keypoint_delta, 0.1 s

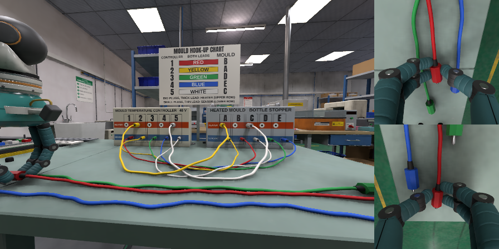R 386 102 170, 8 100 0, 2 0 100, 10, tips 0 -13 145, 12 13 146, -12 15 147. L -319 100 229, -8 100 1, -16 0 -99, 10, tips 0 14 145, 12 -13 146, -12 -14 147. Base. Camera 123, 0 5 100, 100 0 0

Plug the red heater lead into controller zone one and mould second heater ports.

R501486502500500510500500490t500516493i500488495m500487495 L500487501502500510498500490t500483492i500511495m500514495 B500500500
